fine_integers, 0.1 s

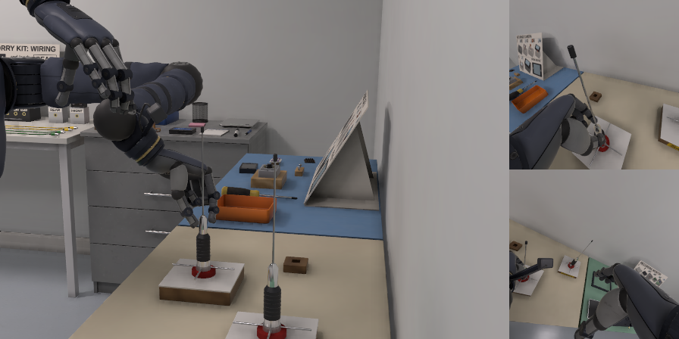R 508 -60 349, 0 0 -100, 100 0 0, 96, tips 15 -12 123, 21 106 124, 4 106 125, -13 107 122, -28 104 102. L 560 140 130, 40 -17 -90, -40 -92 0, 10, tips 15 -29 124, 15 -65 126, 6 -43 74, -9 -40 66, -21 -39 60. Camera 1081 -709 450, -43 87 -23, 89 45 1
50850,-5987,34878,-22225,-22201,9,9600,1496,-1194,12309,2112,10564,12424,395,10618,12530,-1255,10668,12163,-2816,10436,10223,56023,14023,12986,29174,-6064,6717,1033,1487,-2884,12434,1498,-6533,12552,629,-4302,7409,-946,-4036,6570,-2126,-3878,5960

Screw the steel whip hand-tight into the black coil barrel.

50896,-6061,34863,-22221,-22195,3,9600,1493,-1193,12310,2112,10562,12425,394,10616,12531,-1256,10666,12164,-2816,10434,10224,56076,13952,12963,29184,-6079,6668,361,1487,-3384,12434,1498,-6033,12552,638,-4346,7353,-949,-4041,6521,-2109,-3879,5973
